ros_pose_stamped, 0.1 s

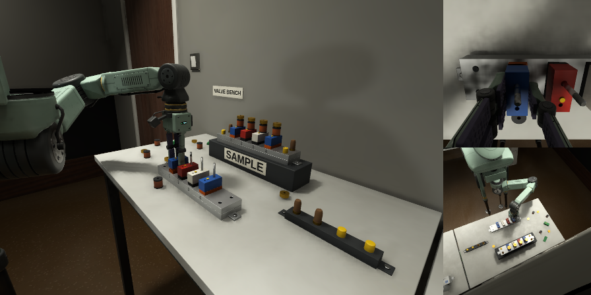R 572 22 923, -1 0 -100, -1 -100 0, 25. Base. Camera 249 -551 1175, 63 71 -32, 75 -66 1
pose: {position: {x: 0.5716, y: 0.0215, z: 0.9235}, orientation: {x: 1.000, y: -0.006, z: -0.003, w: 0.000}}
gripper: {position: 0.0250}
base: {forward: 0.0000, left: 0.0000, turn_left: 0.000}

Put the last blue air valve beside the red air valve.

pose: {position: {x: 0.5716, y: 0.0216, z: 0.9155}, orientation: {x: 1.000, y: -0.006, z: -0.002, w: 0.001}}
gripper: {position: 0.0402}
base: {forward: 0.0001, left: -0.0001, turn_left: 0.000}
